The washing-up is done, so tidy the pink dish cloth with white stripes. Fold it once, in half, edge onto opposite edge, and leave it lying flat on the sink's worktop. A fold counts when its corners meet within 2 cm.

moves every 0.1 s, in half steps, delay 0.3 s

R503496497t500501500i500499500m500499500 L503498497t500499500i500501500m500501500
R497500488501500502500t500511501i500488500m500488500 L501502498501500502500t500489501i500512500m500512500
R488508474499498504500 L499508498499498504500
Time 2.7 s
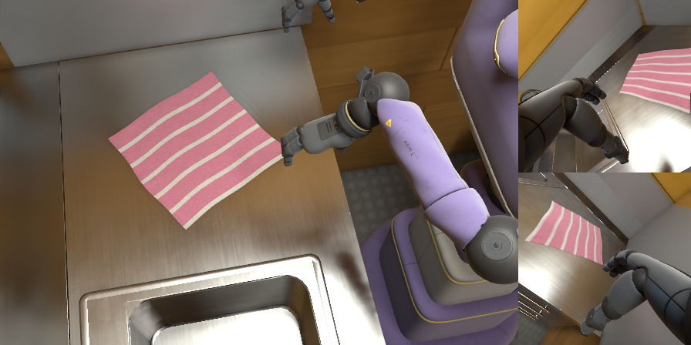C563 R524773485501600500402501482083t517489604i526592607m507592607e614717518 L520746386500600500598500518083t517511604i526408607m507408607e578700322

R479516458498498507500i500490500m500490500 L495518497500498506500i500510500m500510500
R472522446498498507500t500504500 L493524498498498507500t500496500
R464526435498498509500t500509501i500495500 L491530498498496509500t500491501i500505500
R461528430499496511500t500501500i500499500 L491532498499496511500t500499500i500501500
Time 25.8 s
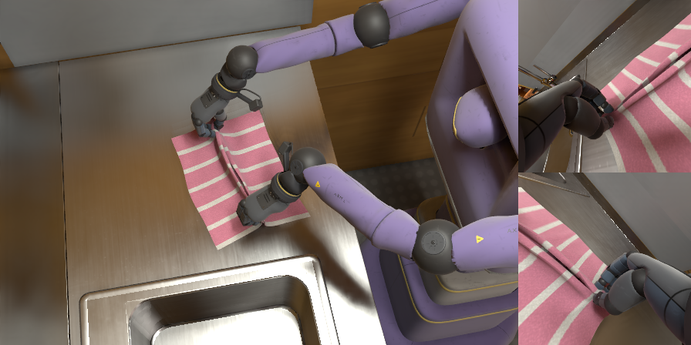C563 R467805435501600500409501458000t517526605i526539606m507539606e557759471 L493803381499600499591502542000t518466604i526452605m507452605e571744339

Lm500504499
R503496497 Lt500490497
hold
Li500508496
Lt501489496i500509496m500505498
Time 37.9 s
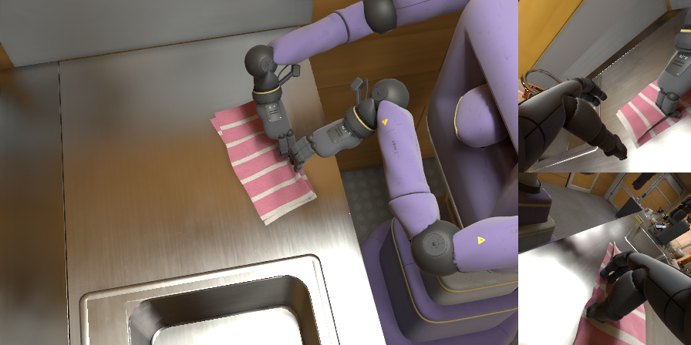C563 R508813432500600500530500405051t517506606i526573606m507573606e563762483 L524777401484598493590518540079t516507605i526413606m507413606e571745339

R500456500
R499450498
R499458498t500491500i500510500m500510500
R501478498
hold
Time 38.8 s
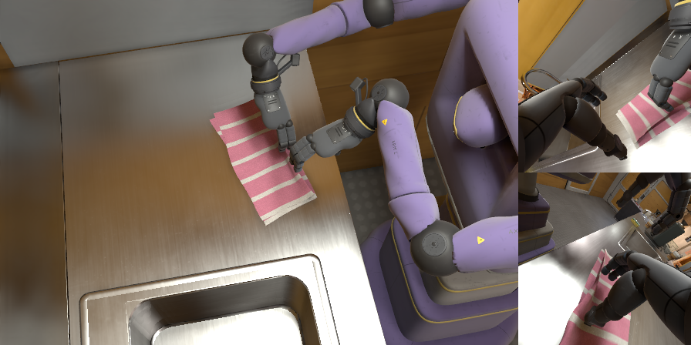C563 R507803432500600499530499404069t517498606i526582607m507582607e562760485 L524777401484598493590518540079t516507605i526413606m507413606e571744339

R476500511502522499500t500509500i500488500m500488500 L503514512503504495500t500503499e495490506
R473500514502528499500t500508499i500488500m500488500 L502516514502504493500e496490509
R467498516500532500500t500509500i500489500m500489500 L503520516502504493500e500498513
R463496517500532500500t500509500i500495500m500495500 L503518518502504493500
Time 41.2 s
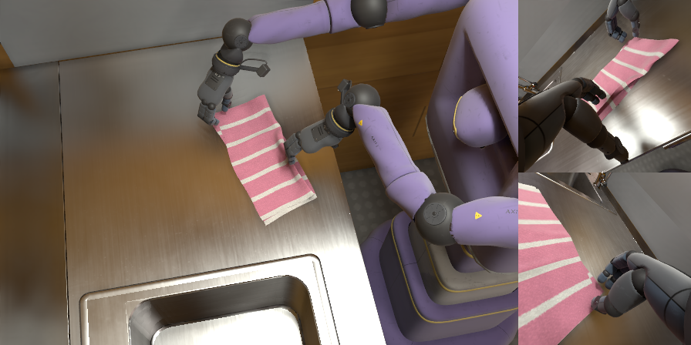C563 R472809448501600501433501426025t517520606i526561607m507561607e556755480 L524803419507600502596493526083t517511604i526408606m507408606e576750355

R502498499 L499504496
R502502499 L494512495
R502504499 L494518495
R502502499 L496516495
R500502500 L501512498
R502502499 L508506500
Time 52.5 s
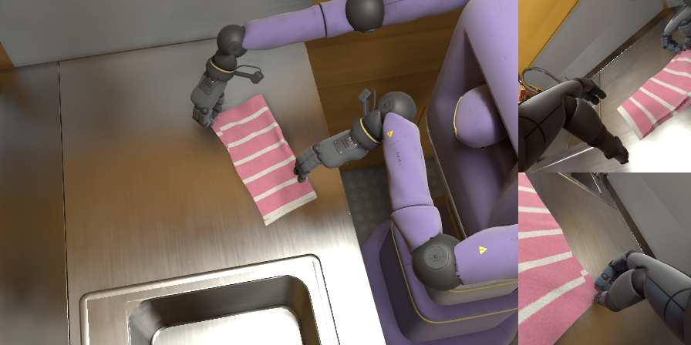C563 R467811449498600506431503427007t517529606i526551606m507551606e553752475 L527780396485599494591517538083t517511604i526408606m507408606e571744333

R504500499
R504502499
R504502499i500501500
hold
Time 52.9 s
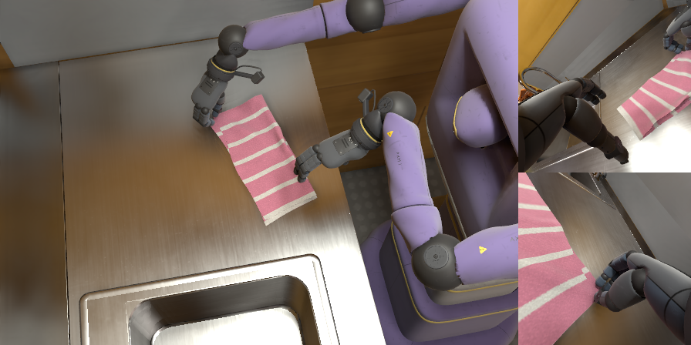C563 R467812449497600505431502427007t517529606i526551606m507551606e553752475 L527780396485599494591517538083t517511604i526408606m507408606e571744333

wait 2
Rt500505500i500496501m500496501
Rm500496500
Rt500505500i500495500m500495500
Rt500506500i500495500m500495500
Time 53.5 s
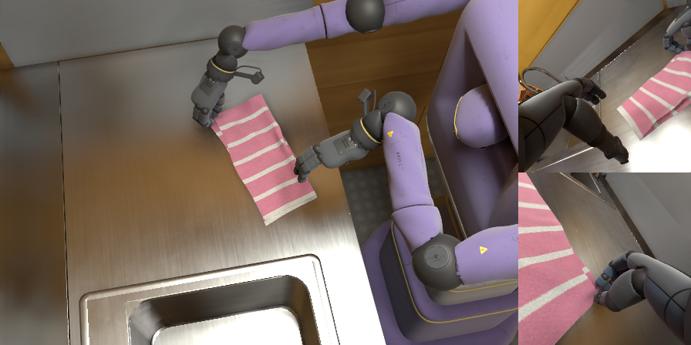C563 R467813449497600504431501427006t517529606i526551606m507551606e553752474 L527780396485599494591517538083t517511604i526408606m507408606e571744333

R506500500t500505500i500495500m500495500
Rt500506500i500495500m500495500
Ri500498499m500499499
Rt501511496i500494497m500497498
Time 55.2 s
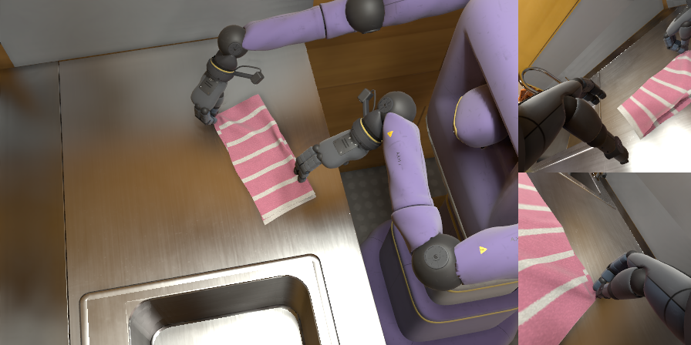C563 R467812449497600505431501427000t517537607i526542607m507542607e553752475 L527780396485599494591517538083t517511604i526408606m507408606e571744333

R503492497t500493500i500504500m500504500
R503490497t500486500i500513500m500509500
R504488499t500495500i500503500m500503500
R507480502499502502500t500486500i500514500m500513500
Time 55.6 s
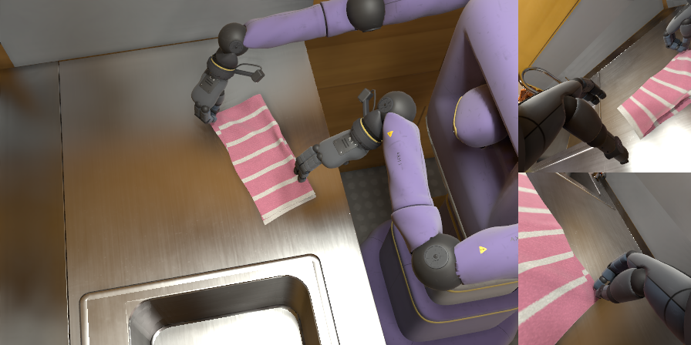C563 R467811449497600505431502427000t517533606i526549607m507549607e553752476 L527780396485599494591517538083t517511604i526408606m507408606e571744333

R509468504495506504500t500497500i500503500m500503500
R517458510493510504500t500487499i500513499m500513499
R525448516492512507500t500498499i500502499m500502499
R534444523490514507500t500487500i500513500m500513500
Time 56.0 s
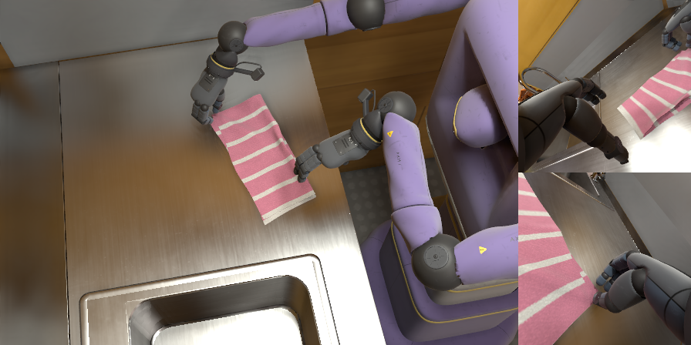C563 R468808449496600504430500428022t517521606i526559607m507559607e555754479 L527780396485599494591517538083t517511604i526408606m507408606e571744333

R539444526490514507500t500497500i500503500m500503500
R541446526490512507500t500486500i500514500m500514500
R540448524490512507500t500486500i500514500m500514500
R532456518491510505500
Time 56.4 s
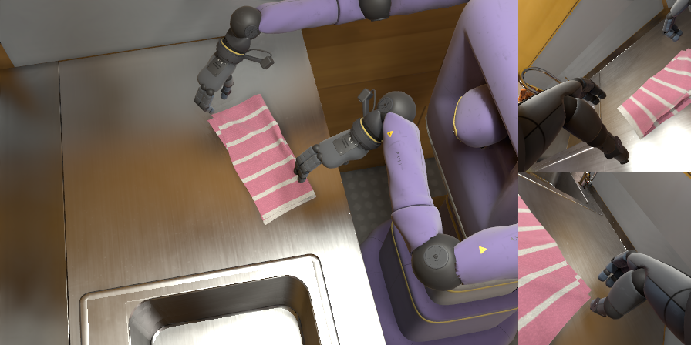C563 R473798453492600497424492435040t516512606i526568607m507568607e564758493 L527780396485599494591517538083t517511604i526408606m507408606e571744333

R522464512495508504500
R514474506496504501500
R510484505498502501500
R507492502498502501500
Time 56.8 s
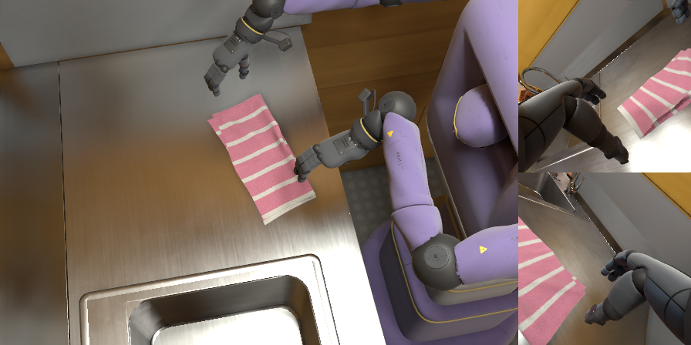C563 R480788457487599492420484442068t516498606i526582607m507582607e571760501 L527780396485599494591517538083t517511604i526408606m507408606e571744333

R504494499
hold
hold
hold
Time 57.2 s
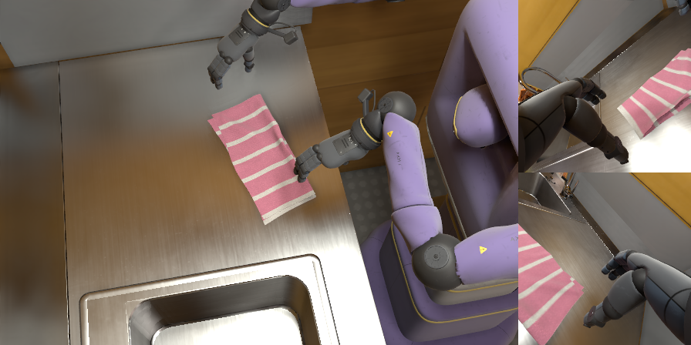C563 R481785458486599490419483444070t516497606i526583607m507583607e572760503 L527780396485599494591517538083t517511604i526408606m507408606e571744333

hold
hold
hold
hold
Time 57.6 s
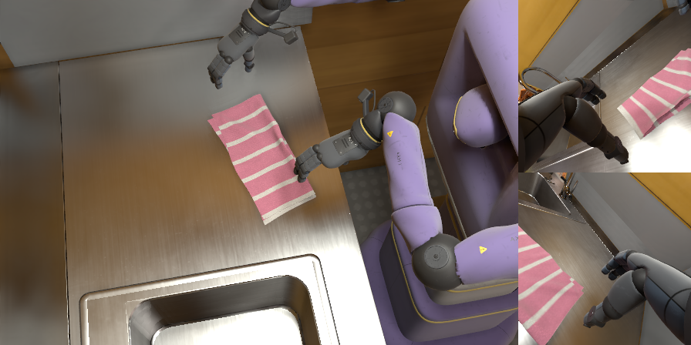C563 R481785458486599490419483444070t516497606i526583607m507583607e572760503 L527780396485599494591517538083t517511604i526408606m507408606e571744333

hold
hold
hold
hold
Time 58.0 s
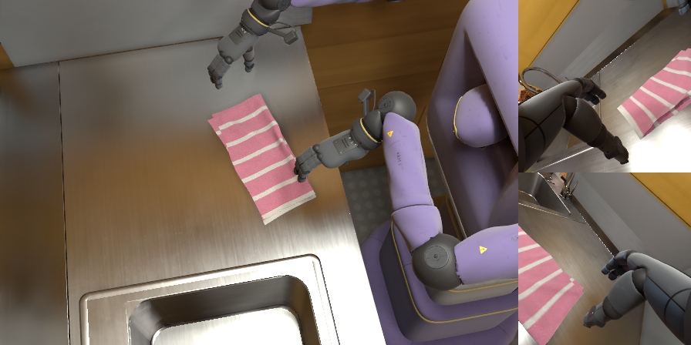C563 R481785458486599490419483444070t516497606i526583607m507583607e572760503 L527780396485599494591517538083t517511604i526408606m507408606e571744333

done
